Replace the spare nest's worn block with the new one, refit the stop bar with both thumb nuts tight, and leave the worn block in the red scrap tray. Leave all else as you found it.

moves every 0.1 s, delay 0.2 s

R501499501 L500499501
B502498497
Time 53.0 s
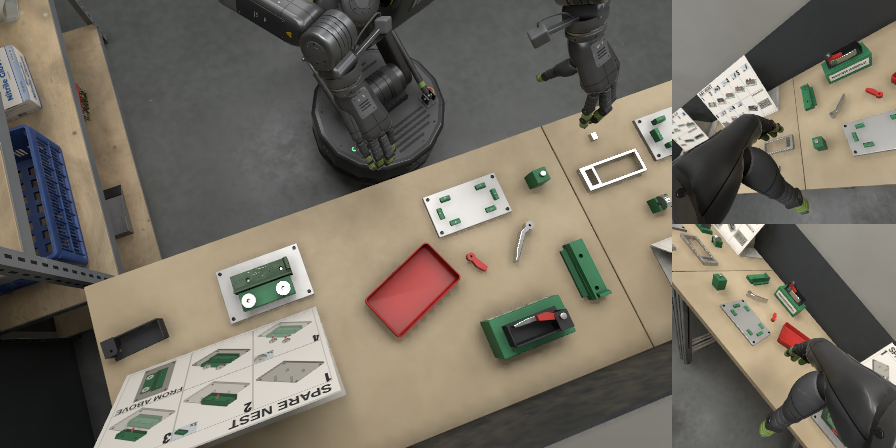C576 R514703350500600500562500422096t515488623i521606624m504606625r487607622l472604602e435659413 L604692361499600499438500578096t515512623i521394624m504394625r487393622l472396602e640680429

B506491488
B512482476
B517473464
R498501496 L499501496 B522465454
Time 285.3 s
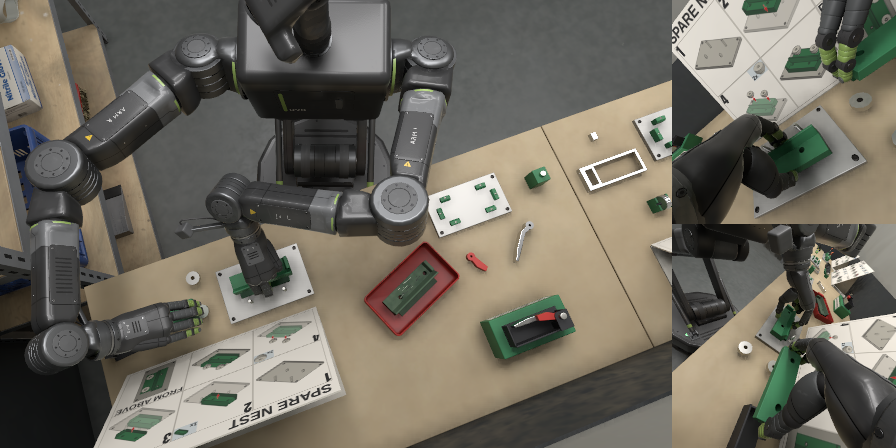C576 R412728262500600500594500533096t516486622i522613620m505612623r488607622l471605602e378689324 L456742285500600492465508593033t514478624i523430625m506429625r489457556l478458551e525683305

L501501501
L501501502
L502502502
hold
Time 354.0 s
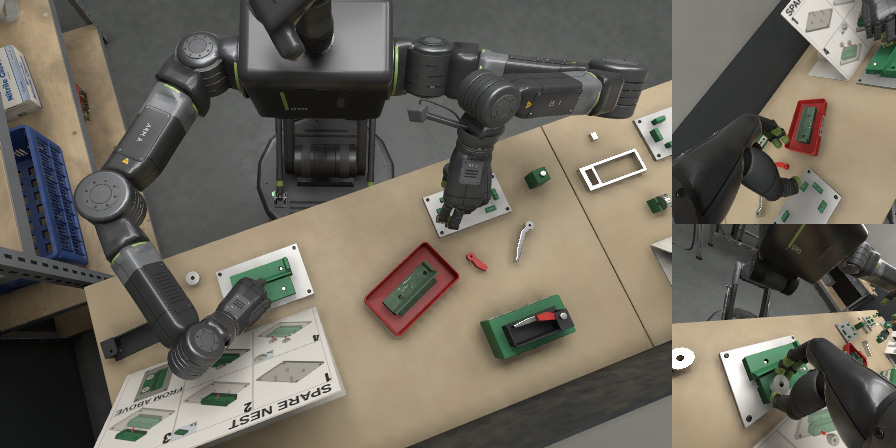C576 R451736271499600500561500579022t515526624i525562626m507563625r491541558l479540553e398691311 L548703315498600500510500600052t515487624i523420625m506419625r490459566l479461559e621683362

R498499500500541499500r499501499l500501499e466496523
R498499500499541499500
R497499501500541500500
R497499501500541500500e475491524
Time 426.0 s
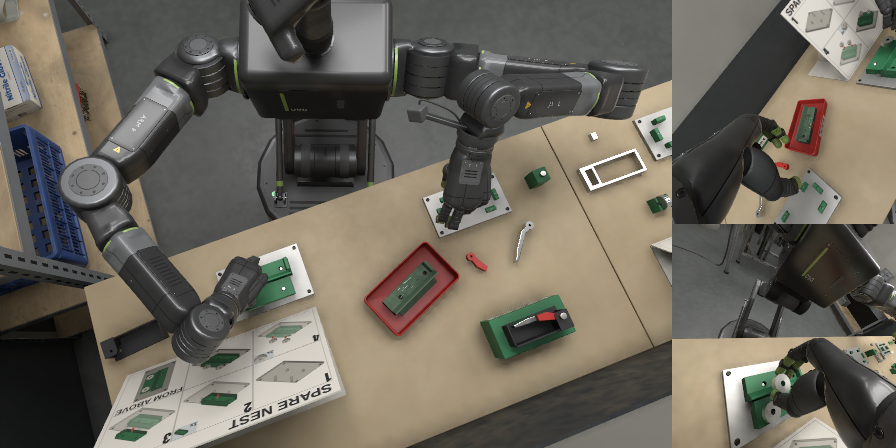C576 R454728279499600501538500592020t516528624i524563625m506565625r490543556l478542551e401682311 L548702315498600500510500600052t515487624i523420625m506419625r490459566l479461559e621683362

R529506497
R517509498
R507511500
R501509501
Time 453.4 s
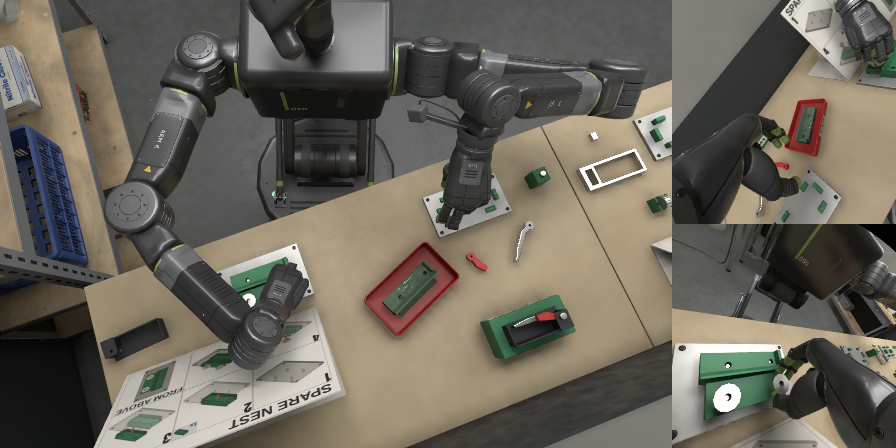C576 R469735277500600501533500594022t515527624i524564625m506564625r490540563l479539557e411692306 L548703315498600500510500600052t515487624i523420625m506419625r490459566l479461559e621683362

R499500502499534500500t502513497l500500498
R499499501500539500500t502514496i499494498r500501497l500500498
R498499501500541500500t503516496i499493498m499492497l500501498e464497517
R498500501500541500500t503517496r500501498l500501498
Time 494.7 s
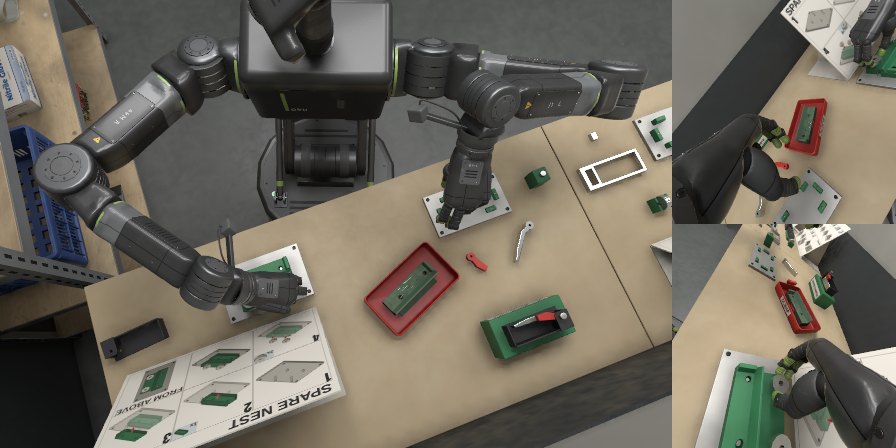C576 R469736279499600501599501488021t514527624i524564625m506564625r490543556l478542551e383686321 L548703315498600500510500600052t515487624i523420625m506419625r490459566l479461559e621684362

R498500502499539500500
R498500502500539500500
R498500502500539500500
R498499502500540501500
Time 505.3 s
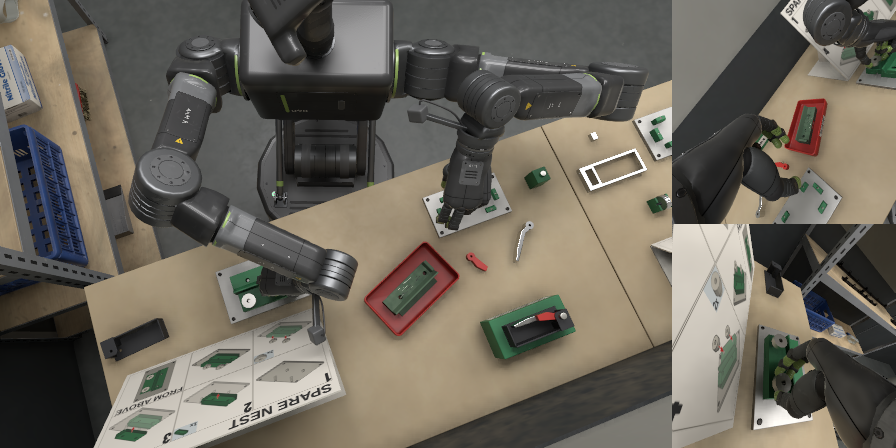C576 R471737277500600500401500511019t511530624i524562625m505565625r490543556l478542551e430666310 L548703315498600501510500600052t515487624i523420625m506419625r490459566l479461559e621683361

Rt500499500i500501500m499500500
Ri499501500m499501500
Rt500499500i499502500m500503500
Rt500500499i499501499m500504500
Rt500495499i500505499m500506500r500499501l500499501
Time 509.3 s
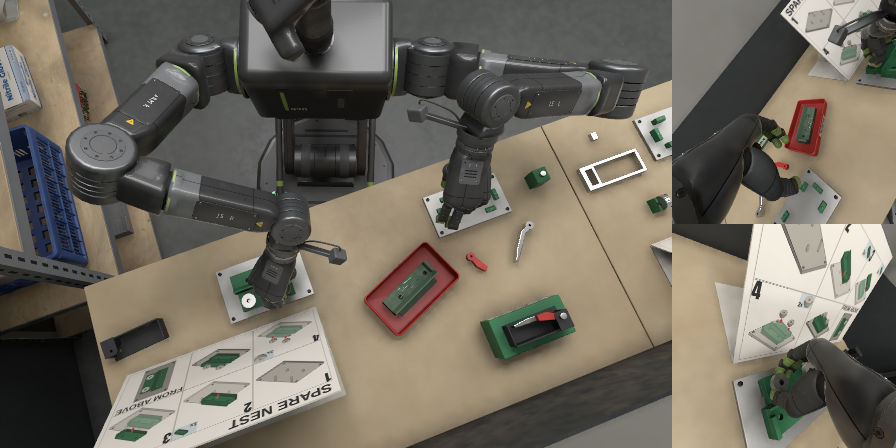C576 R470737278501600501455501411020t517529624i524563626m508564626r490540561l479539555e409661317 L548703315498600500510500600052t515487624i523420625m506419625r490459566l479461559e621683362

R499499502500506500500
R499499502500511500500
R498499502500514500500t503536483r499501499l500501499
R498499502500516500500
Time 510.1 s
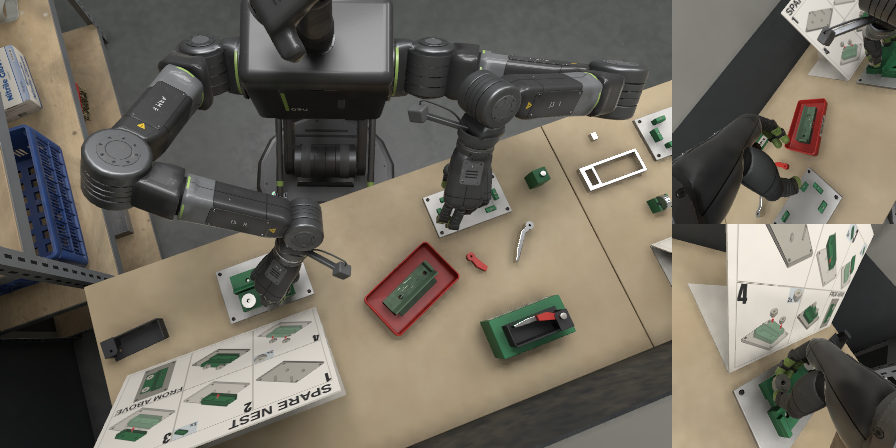C576 R471737278501600500435500424019t511529624i523562626m506565626r490542557l479541551e415661315 L548703315498600500510500600052t515487624i523420625m506419625r490459566l479461559e621683362

R497499503501511500500t511536484i497482493m499477489r500501499
hold
R498499503500503500500t513536483m498476488
hold
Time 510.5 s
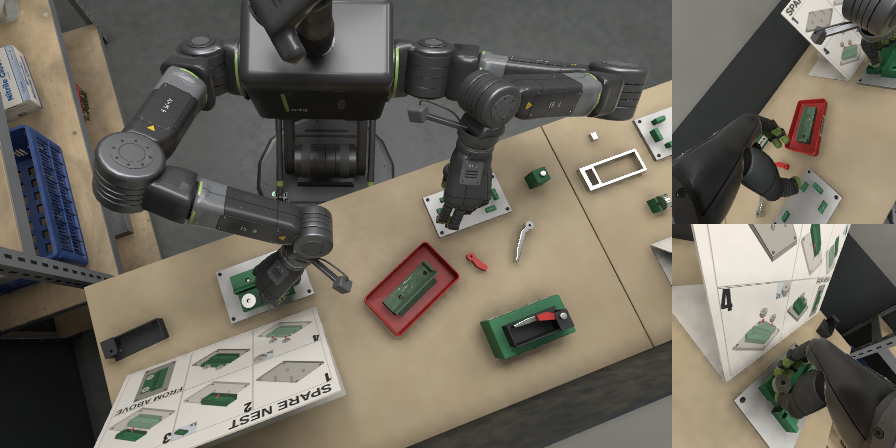C576 R471737278501600500422500438018t509529623i526560625m508566626r490543556l478542551e419661314 L548703315498600500510500600052t515487624i523420625m506419625r490459566l479461559e621683362

R498499502t513536483i494483493m500479490
Ri493481492m506485493
R498499501500505500500
R498499501500511500500i494479491m503483492
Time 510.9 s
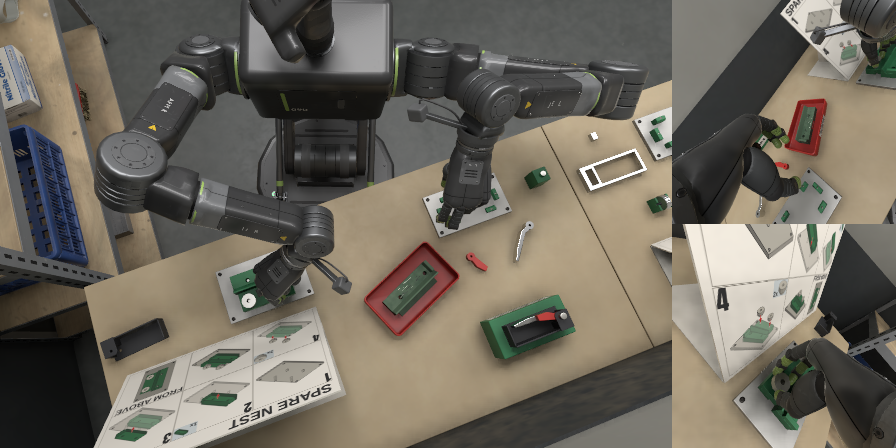C576 R471737278501600500421500438015t511531623i527561625m500560624r490543556l478542551e419661314 L548703315498600500510500600052t515487624i523420625m506419625r490459566l479461559e621683362

R499499500500516500500
R499499500501518500500t512536483i494477490
R499499501501515500500
R499499501500508500500
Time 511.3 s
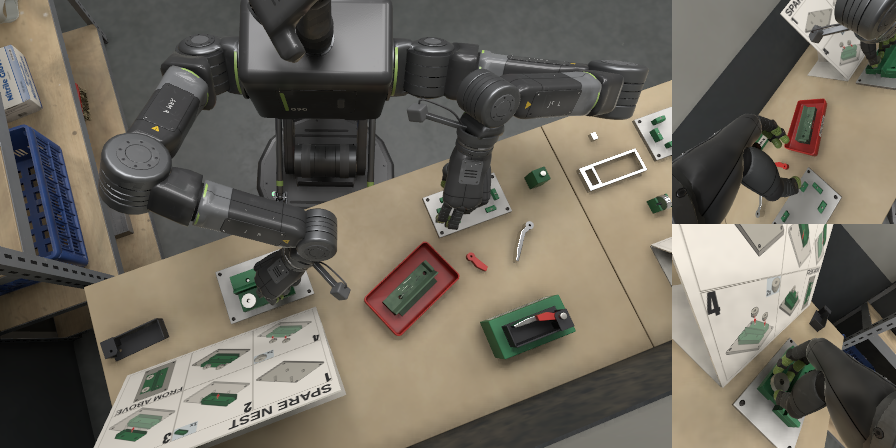C576 R471737278500600500414500448017t511531623i527563626m503562625r490543556l478542551e421662314 L548703315498600500510500600052t515487624i523420625m506419625r490459566l479461559e621683362

Rt516536483i492478490
Rm502481490
hold
Rt512528489i500480493m501487494
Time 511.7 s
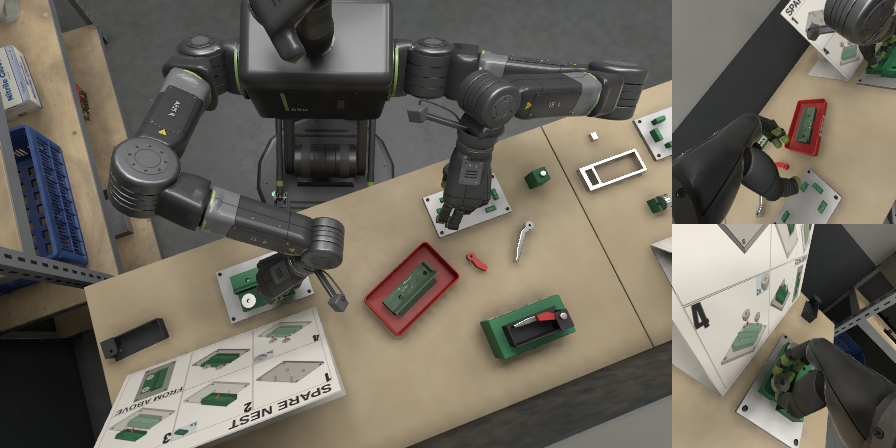C576 R471737278500600500409500459018t510530623i523564626m503562625r490543556l478542551e424663313 L548703315498600500510500600052t515487624i523420625m506419625r490459566l479461559e621683361

Rt503511498i502491498m499496499
Rt498500500i501500500m498501501
Rt498500499i501501500m499502500
Rt499499499i501501500m499502500
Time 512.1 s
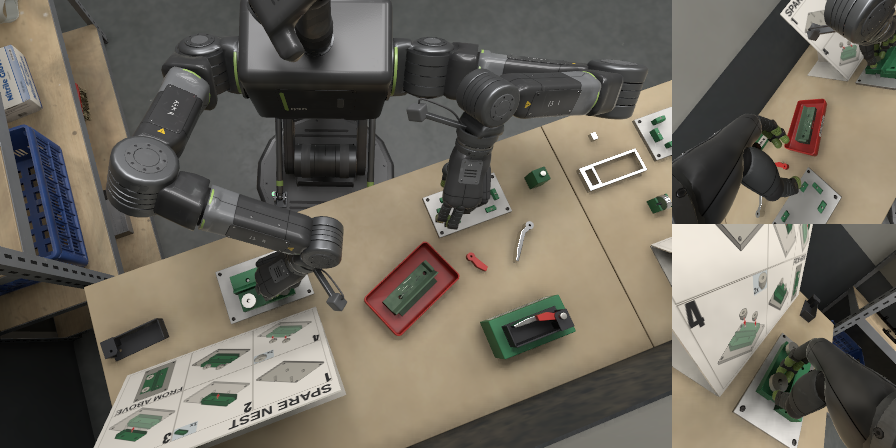C576 R470737278500600500408500460019t513529624i522565626m505561625r490543556l478542551e424663313 L548703315498600500510500600052t515487624i523420625m506419625r490459566l479461559e621683362

Rt500498500i501501500m499502500
R499499501t501494500i500504499m499505500r500499501l500499501
Rt503493501i501508499m501510500r500499502l500500503
Rt503495501i501506500m502508500r500498506l500499503
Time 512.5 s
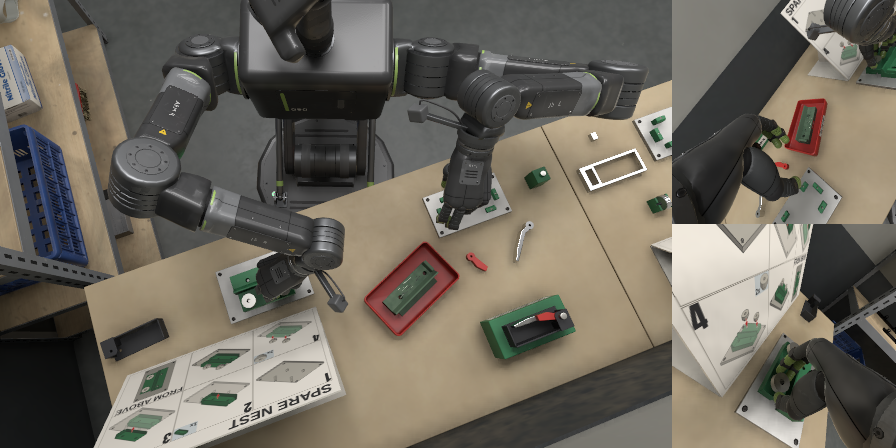C576 R471737278500600500408500460024t510527623i523567626m504565625r490543556l478542551e424663313 L548703315498600501510500600052t515487624i523420625m506419625r490459566l479461559e621683362

Rt503498501i501502500m502503500r500499504l501498506
R499498501500499500500t502500500r500497504
R499497501500493500500m501499500r500498503l500500503e497495503
R498496501500485500500i500499500r500499503l500500502
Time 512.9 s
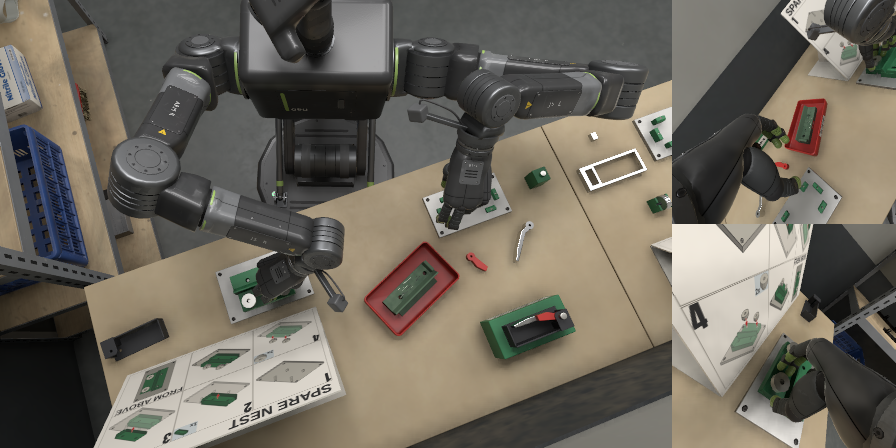C576 R471737278500600500408500460038t514521625i524574626m505573625r490541561l478540556e424663313 L548703315498600500510500600052t515487624i523420625m506419625r490459566l479461559e621683362

R498496502500481500500
R499497502500480500500
R500498501500480500500r500501501
R500499500500480499500r500501501
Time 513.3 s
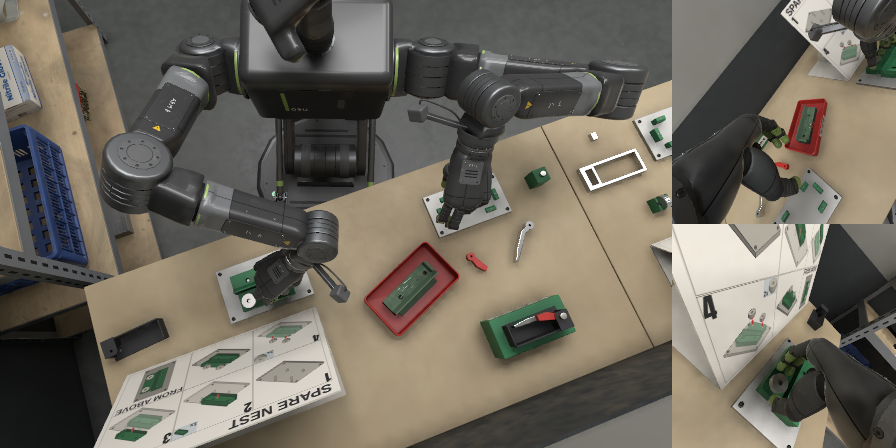C576 R471736278500600501416500445037t515521624i524573625m506573625r490539564l478539559e421661314 L548703315498600500510500600052t515487624i523420625m506419625r490459566l479461559e621683362

R499499500500480499500r500501501e485497505
R499500501499481500500r500500501
R499502501499480500500
R499504501500482500500
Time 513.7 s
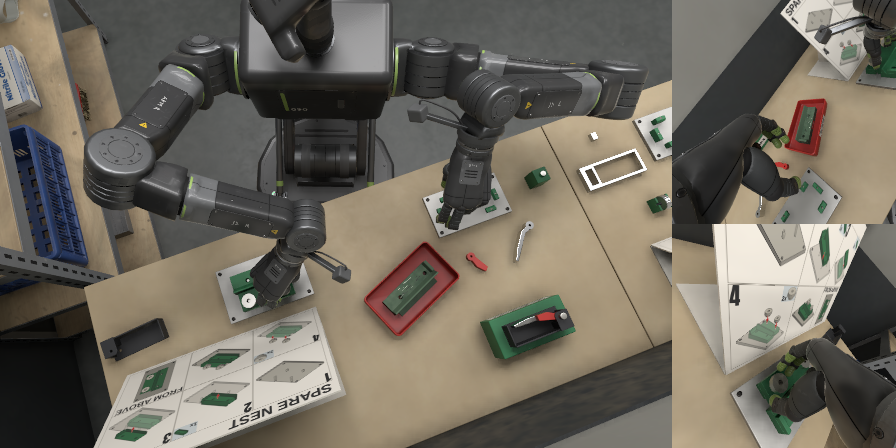C576 R471736278500600501435501424036t515521624i524572625m506573625r490540565l478539559e414660316 L548703315498600501510500600052t515487624i523420625m506419625r490459566l479461559e621683362

R499502501500488499500
hold
R499499502500499500500
hold
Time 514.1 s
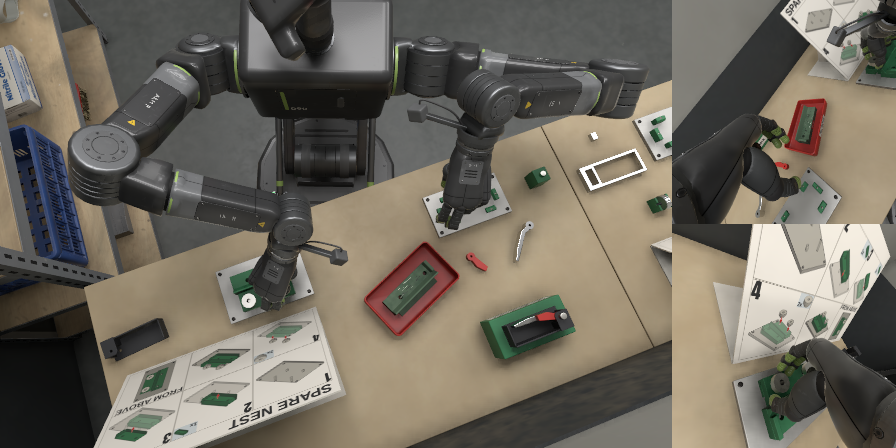C576 R471737278500600500455500411036t515522624i524572625m506573625r490540566l478539559e409661317 L548703315498600501510500600052t515487624i523420625m506419625r490459566l479461559e621683362

hold
Rt499503501i500495500m500495500
hold
Rt499504500i500495500m500495500
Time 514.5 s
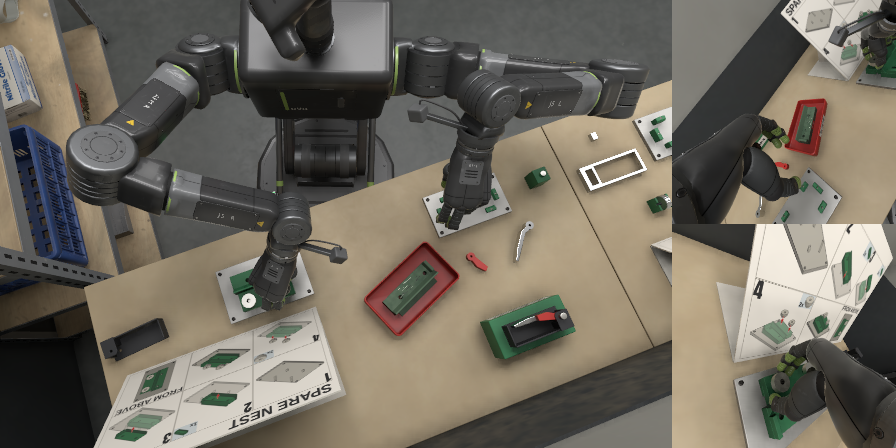C576 R471737279500600501456501410035t516523624i524572625m506572625r490540566l478539559e409661317 L548703315498600500510500600052t515487624i523420625m506419625r490459566l479461559e621683362

Rt500506500i500495500m500495500
R499499500t500506500i500494500m500495500
Rt500501500i500498500m500499500
Rt501515495i499493497m500493497r500501499l501500499
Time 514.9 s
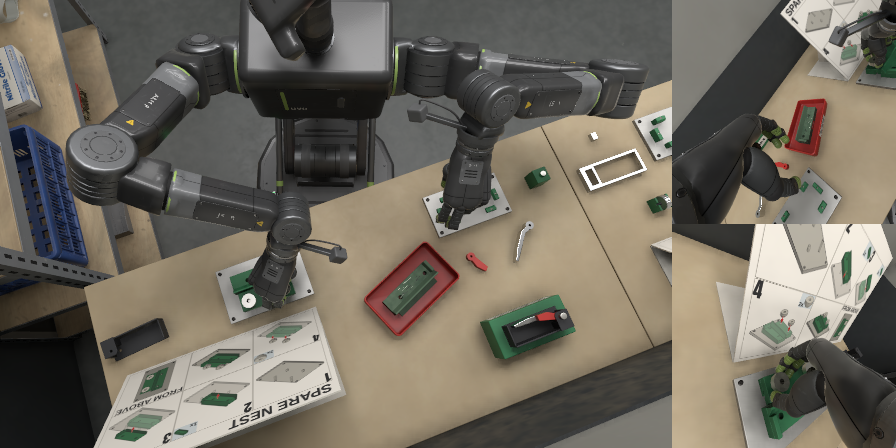C576 R470737279500600500456500410024t515527625i524567626m506566626r490540566l478539559e409661317 L548703315498600500510500600052t515487624i523420625m506419625r490459566l479461559e621683362

Rt503530488i498486495m500487494r500500497l501500497
Rt505539482i497481493m499482491
Rt506537483r500500497l500500497
Rt506537483i497480493m499482492r500500497
Rt506533486i497481494m500484493r500500497l500501498
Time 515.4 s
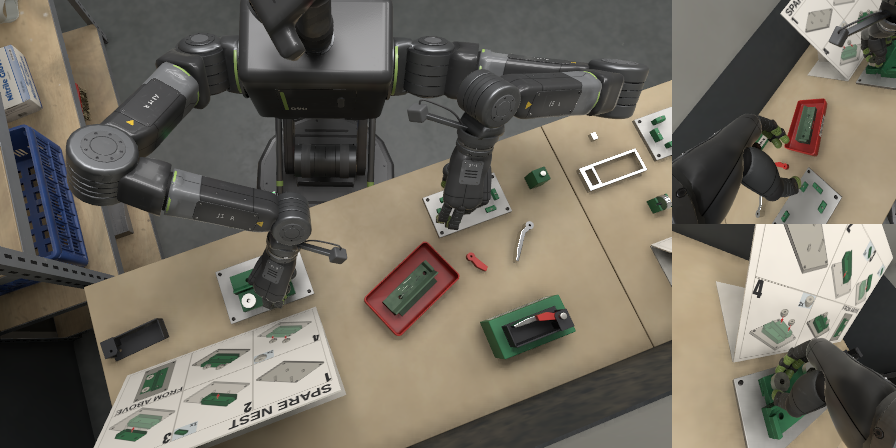C576 R470737279500600501456501410020t514530624i524565625m506564625r490540563l479539557e409661317 L548703315498600500510500600052t515487624i523420625m506419625r490459566l479461559e621683362

Rt507537483i497480493m500482492r500500497l501501498
Rt506534485i497482494m500484493r500501497l501501498
Rt505529489i497485495m499487495l500501498
R499499501500501500500t506534485i497482494m499484493r500501498l500500498
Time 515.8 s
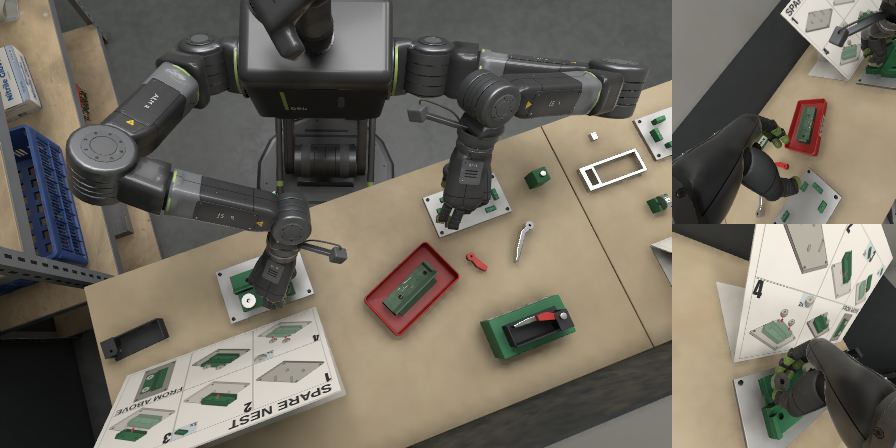C576 R470737279500600500456500410020t514530624i524565625m506564625r490540560l479540554e409661317 L548703315498600500510500600052t515487624i523420625m506419625r490459566l479461559e621683362

R499499501500504500500t507538482i497480492m499482491l500501498
R499499500500508500500t506534485i497482493m500484493r499501498l500501499
R499499500500513500500t507537482i496480492m499482491
R499498500500516500500i496481493m499482492r499501499
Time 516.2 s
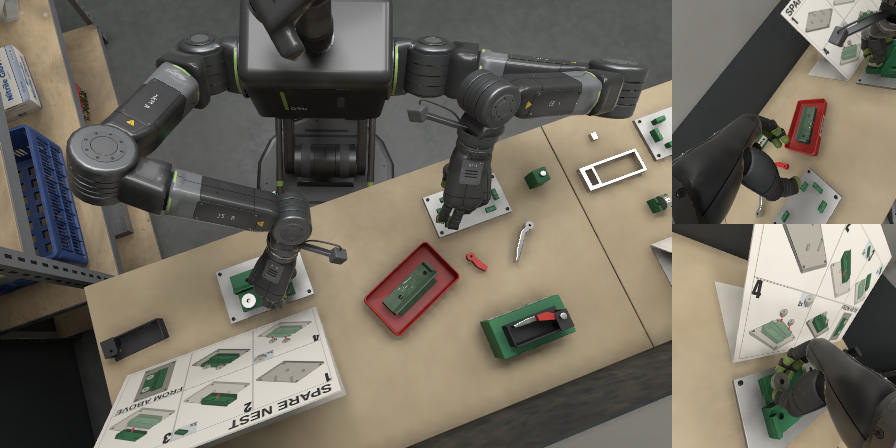C576 R470737279500600500454500411019t514530624i525564625m506564625r490541557l479541551e409661317 L548703315498600500510500600052t515487624i523420625m506419625r490459566l479461559e621683362

R499498500500518500500t510538482r500502499e516498497
R498498501500519500500
R498498501500520500500
R498498501500519500500t515538482m499481491
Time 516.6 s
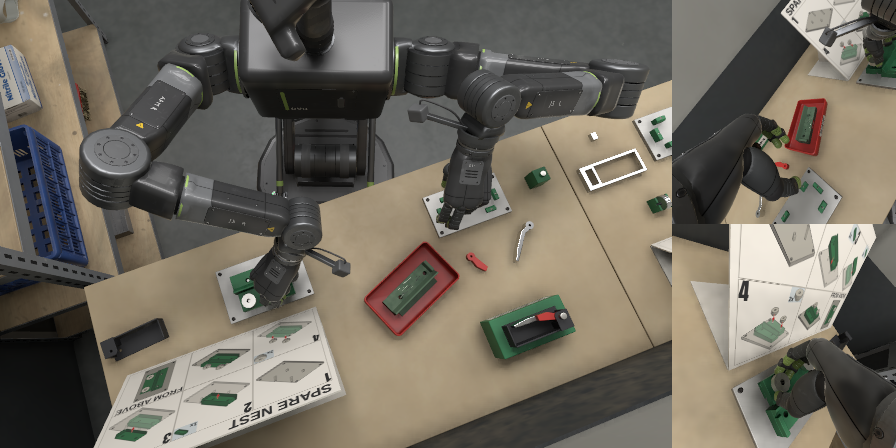C576 R471737278500600500435501424019t509530624i525563625m506565625r490543556l478542551e416661315 L548703315498600500510500600052t515487624i523420625m506419625r490459566l479461559e621683362

R498498501500516500500
R498498501500512500500t519538481m499480490
hold
R498498501500503500500t519538481i495482493
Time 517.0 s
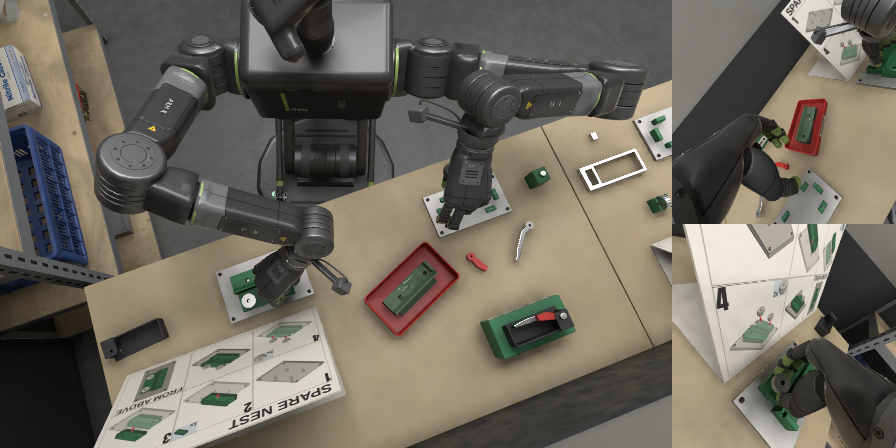C576 R471737278500600500419500441018t507530623i526562625m506564625r490543556l478542551e420662314 L548703315498600500510500600052t515487624i523420625m506419625r490459566l479461559e621683362

hold
hold
R498499501500507500500
R498499501500514500500
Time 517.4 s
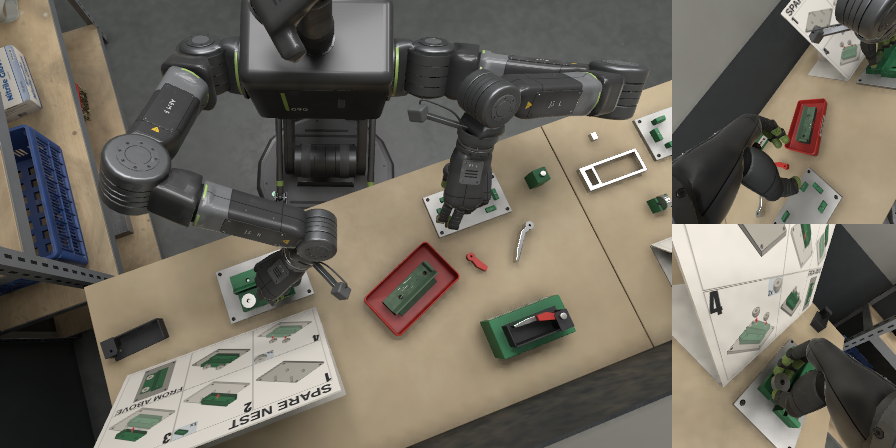C576 R471737278500600500417500445018t515530624i526562625m506565625r490543556l478542551e420662314 L548703315498600500510500600052t515487624i523420625m506419625r490459566l479461559e621683362

R498498501500518500500e513501498
R497498501500517500500
R497498501500512500500
hold
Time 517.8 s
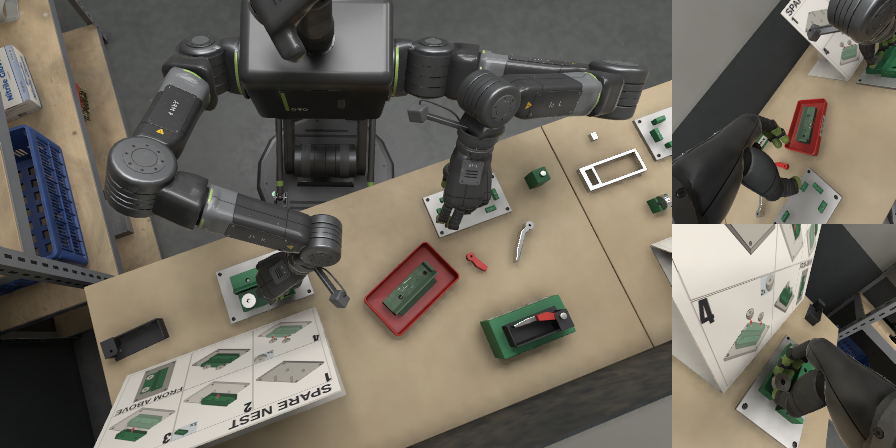C576 R471737278501600500410501457018t514530624i526562625m506566625r490543556l478542551e423662313 L548703315498600500510500600052t515487624i523420625m506419625r490459566l479461559e621683361

Rt516538482m499478490
hold
hold
R497499502501507501500t517547471i493477488m497473485
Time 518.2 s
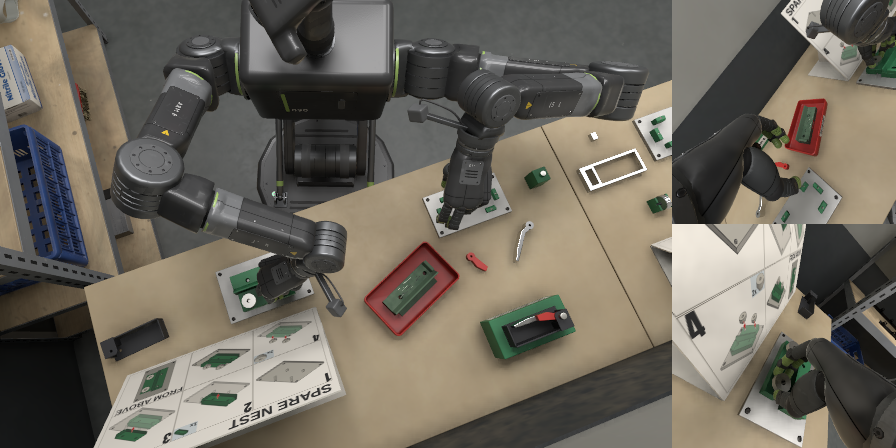C576 R471737277501600500406501466018t512530624i526561625m507566626r490543556l478542551e425663313 L548703315498600500510500600052t515487624i523420625m506419625r490459566l479461559e621683361

R497499502501513501500t517550469i493475488m497472485
R497499501500516500500t517550468i491476488m497473485
R497499499500515500500t516550467i488476487
R497500501500510500500
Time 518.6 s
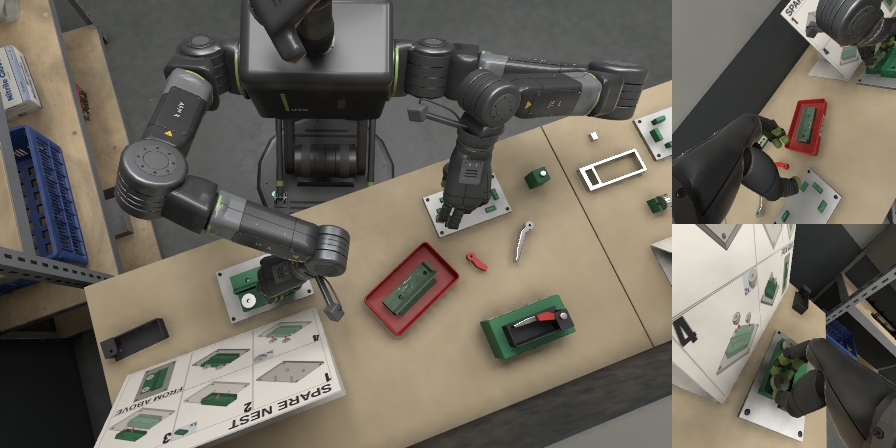C576 R471737278500600500402500478017t512531624i528561625m505564625r490543556l478542551e427664312 L548703315498600500510500600052t515487624i523420625m506419625r490459566l479461559e621683361

R497500503500505500500
hold
hold
R497500502500508500500
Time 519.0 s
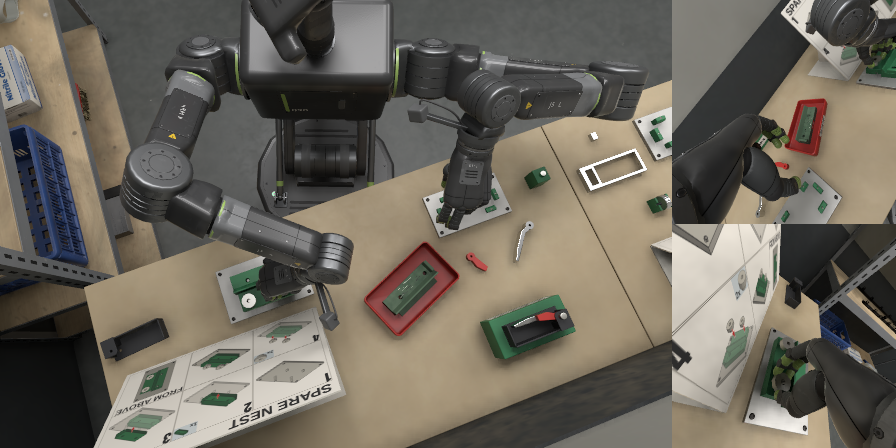C576 R471737277500600500401500485017t511531624i527560624m506564625r490543556l478542551e428664311 L548703315498600500510500600052t515487624i523420625m506419625r490459566l479461559e621683361

R496500502500513500500
R496500502501516500500
R496500503501516500500
R496500503501512500500
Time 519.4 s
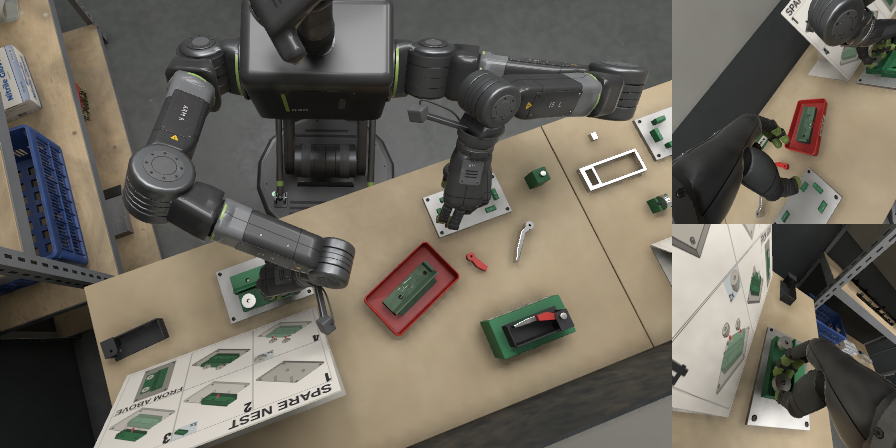C576 R471737277501600499400501495016t509531623i527560624m506565625r490543556l478542551e428665311 L548703315498600500510500600052t515487624i523420625m506419625r490459566l479461559e621683361

hold
hold
R497500504t520541479i493481490m499478489
R497499503t507515496i497494498m500492497
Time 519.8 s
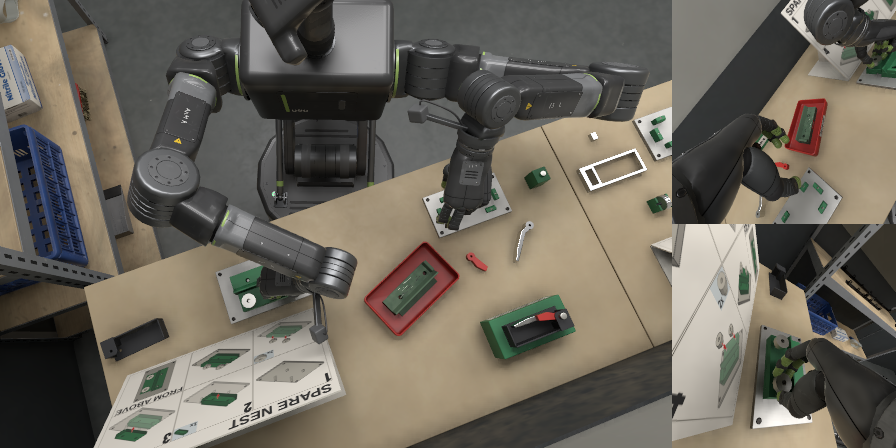C576 R471737277501600500400501507016t507531623i527559624m506565625r490543556l478542551e430667310 L548703315498600500510500600052t515487624i523420625m506419625r490459566l479461559e621683361

Rt501500500i501500500m501500500
Rt501500500i502499500m501502501
Rt500500499i501500499m500503500
R500500501500500500500t500500499i500502499m500504500
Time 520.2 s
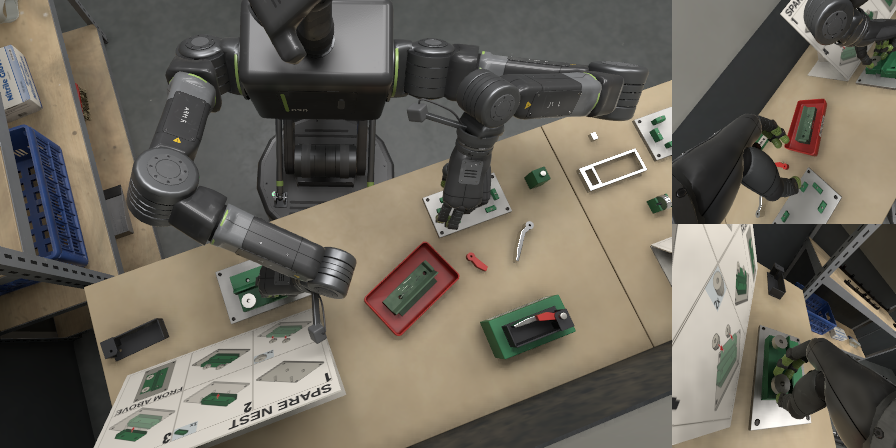C576 R470737277500600500400500508021t506527624i527561625m506565625r490543556l478542551e430667310 L548702315498600500510500600052t515487624i523420625m506419625r490459566l479461559e621683361

Rt502496499i500506500m500506500r500499501l500499501
Rt506490500i499513501m500510500r500499502l500500503
R499499501t507492501i498511501m500507500r500498506l500499504
Rt505496501i497506501m500503500r500499504l501497504
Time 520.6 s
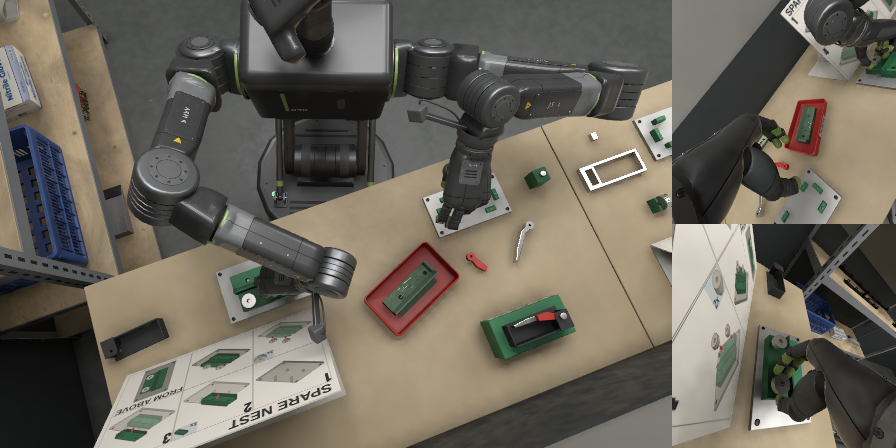C576 R470737277500600500400500508033t509523623i527568624m506573625r490542557l478541552e430667310 L548703315498600500510500600052t515487624i523420625m506419625r490459566l479461559e621683361

Rt503500501r500499507l501498505
Rr500499505
R500500501i499500500r500499503
Rt501501500m500500501r500500501l500500501
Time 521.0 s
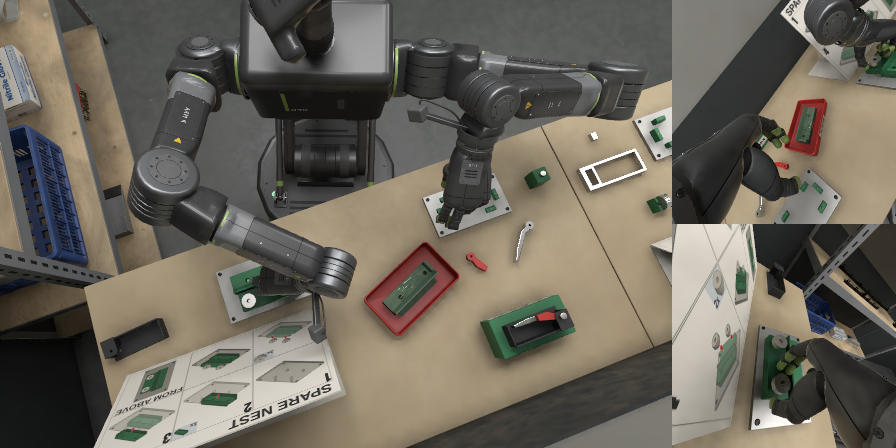C576 R470737277500600500400500508041t514519624i524574625m506575625r490540564l479539558e430667310 L548703315498600500510500600052t515487624i523420625m506419625r490459566l479461559e621683361

Rr500500501l500500501
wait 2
R499495502500498500500
R499491502500496500500
R498487501500493500500e498489505
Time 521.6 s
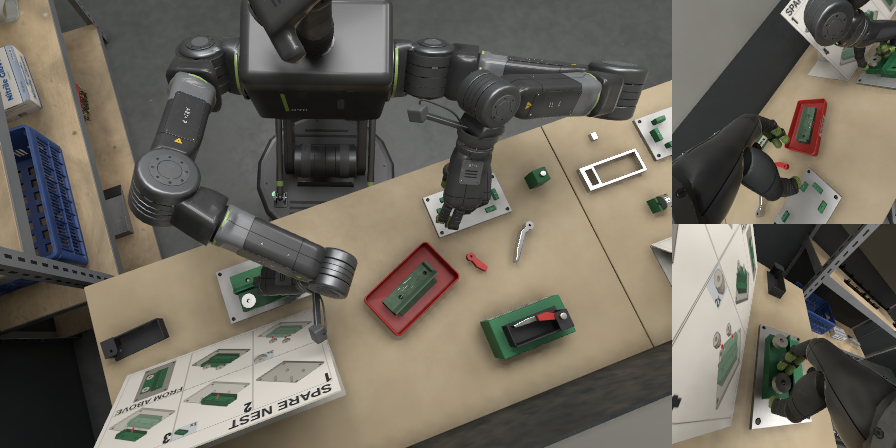C576 R471737277500600500400500508040t515519624i524574625m506575626r490540566l479539559e430667310 L548703315498600500510500600052t515487624i523420625m506419625r490459566l479461559e621683361

R497487500500491500500m500499499
R494490499499488500500
R491496499500486500500
R490499498500485500500
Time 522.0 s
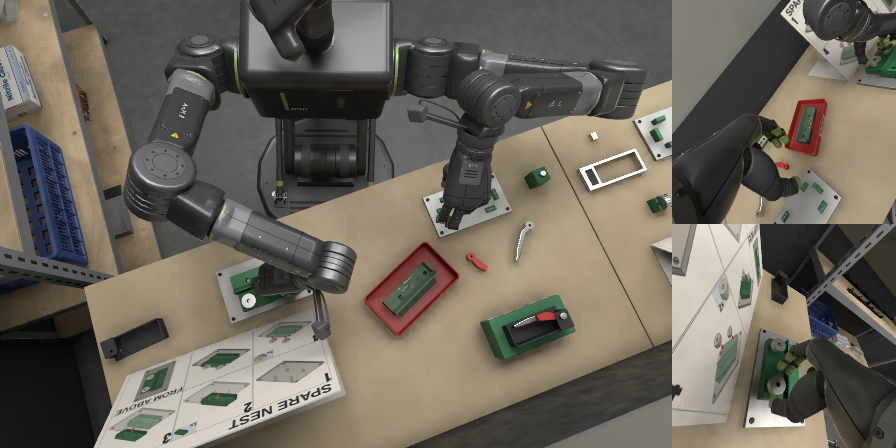C576 R470733277500600500400500497040t515519624i524574625m506575625r490540566l479539559e428663312 L548703315498600500510500600052t515487624i523420625m506419625r490459566l479461559e621683362

R489499497500485499500
R490498498500485500500
R490498498500485500500
R490499498500485500500
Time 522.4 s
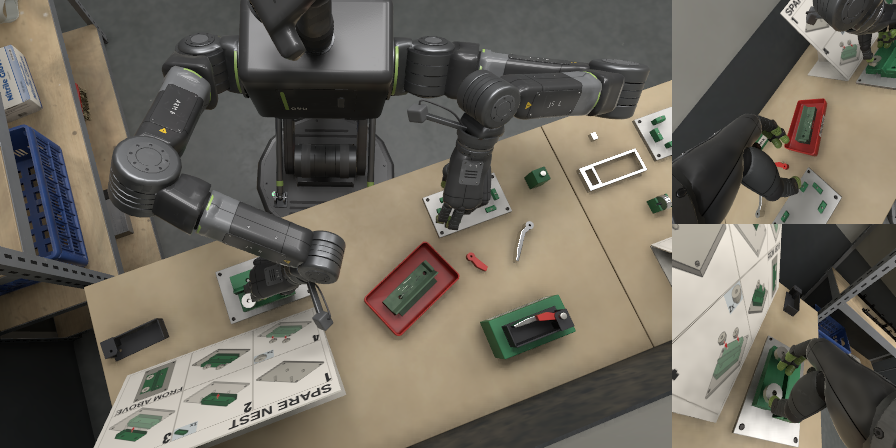C576 R467733276500600500402500479040t515519624i524574625m506574625r490540566l479539559e423662313 L548703315498600501510500600052t515487624i523420625m506419625r490459566l479461559e621683362

R489500497499485500500
R489499497499485500500
R489499497500484500500e482496507
R489499497500484500500
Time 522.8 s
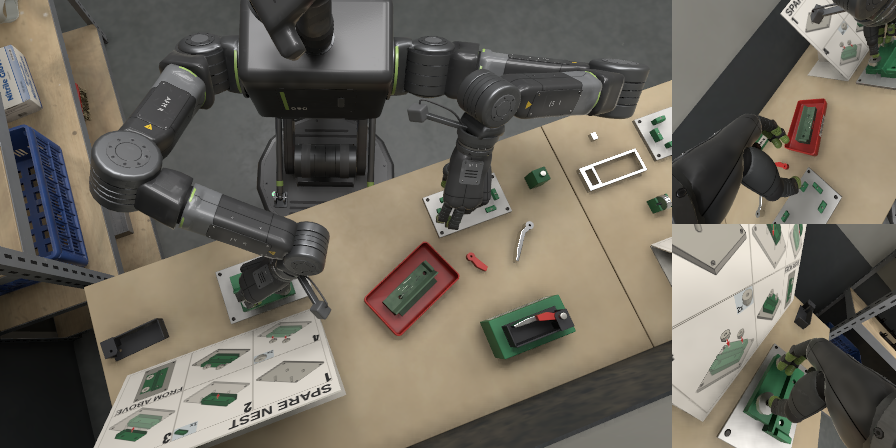C576 R463733275500600500410500456040t515519624i524574625m506574625r490540566l479539559e415661315 L548703315498600500510500600052t515487624i523420625m506419625r490459566l479461559e621683362

R490499498500485500500
R490499498500485499500
R490499498500485499500
R489499498500485500500
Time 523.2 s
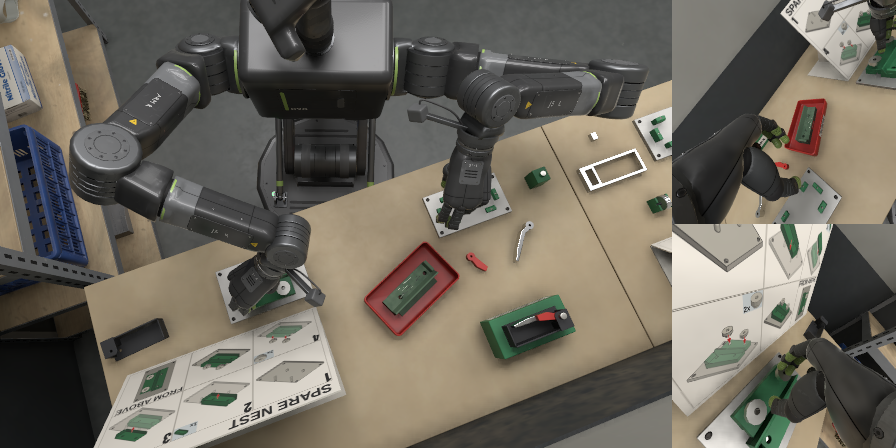C576 R459732274500600501422500437040t515519624i524574625m506574625r490540566l479539559e407660318 L548703315498600500510500600052t515487624i523420625m506419625r490459566l479461559e621683362

R490499498500485500500
R490500498499485500500
R491502498499486500500
R493506499500487500500e486503506
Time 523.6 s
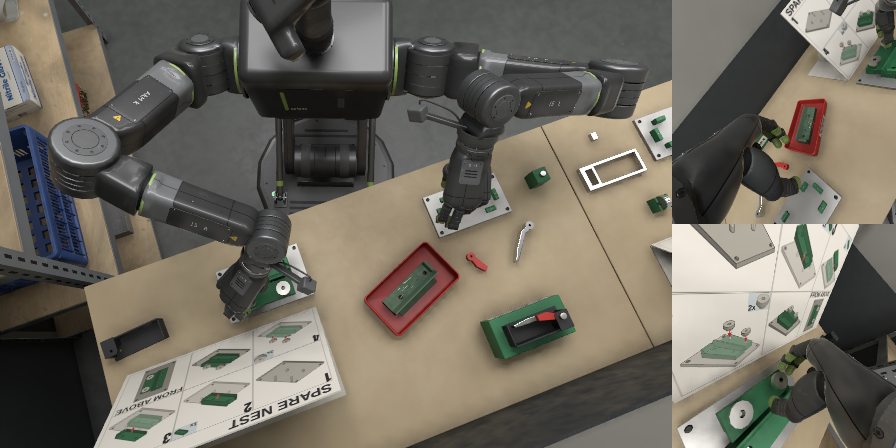C576 R455733273500600501437501422040t515519624i524574625m506574625r490540566l479539559e399661321 L548703315498600500510500600052t515487624i523420625m506419625r490459566l479461559e621683362

R497509500500489500500
R499508501500492499500
R500507501500494499500
hold
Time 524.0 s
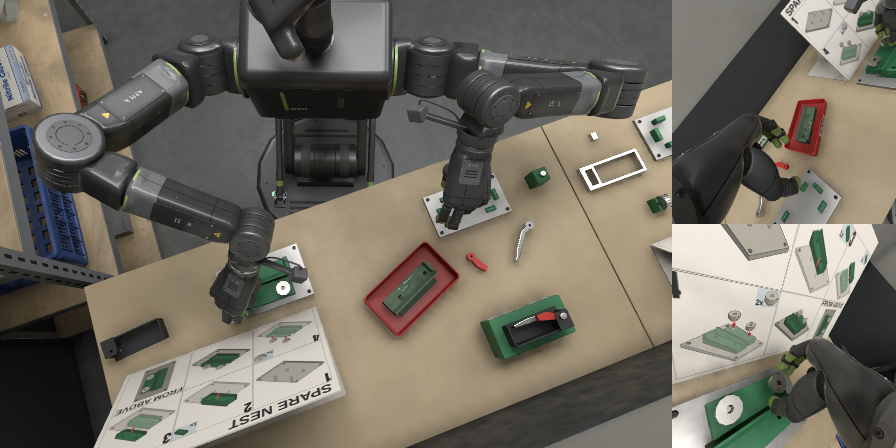C576 R453735272500600500451500413040t515519624i524574625m506574625r490540566l479539559e395663323 L548703315498600500510500600052t515487624i523420625m506419625r490459566l479461559e621683362

R499501502
hold
hold
Rt498498500
Rt499503500i500495500m500496500
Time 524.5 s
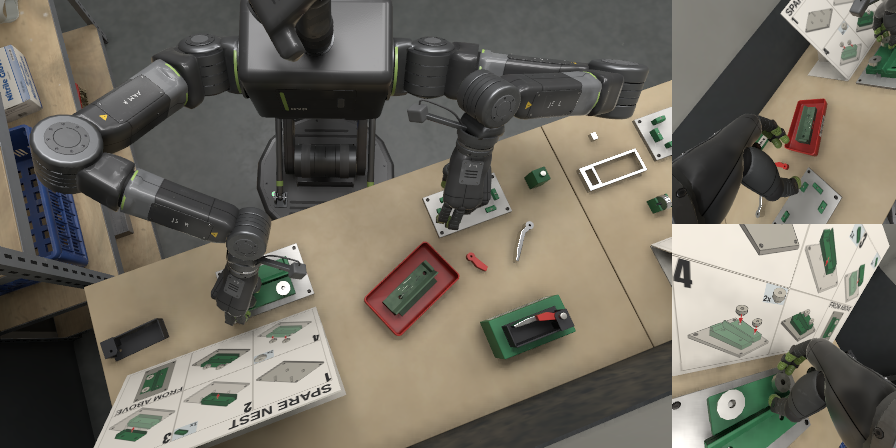C576 R453737272501600501455501411038t516521624i524574625m506574625r490540566l479539559e393664323 L548703315498600500510500600052t515487624i523420625m506419625r490459566l479461559e621683362

hold
Ri500495500m500496500
Rt499503500i500495500m500496500
Ri500495500m500496500
Rt500503500i500499500m500496500
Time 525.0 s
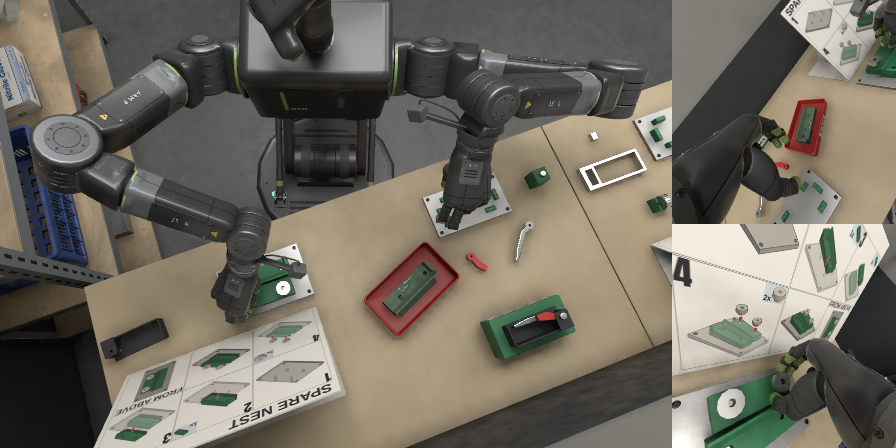C576 R453737272501600501455501411030t515524624i524569625m506570625r490540566l479539559e393664323 L548703315498600500510500600052t515487624i523420625m506419625r490459566l479461559e621683362

Rt500503500i500501500m500501500
Rt500503500m500501500
Rt500503500
Rt500504500
Rt500505499i499496499m500497499
Rt501517495i499490497m500491497r500500497l500500498
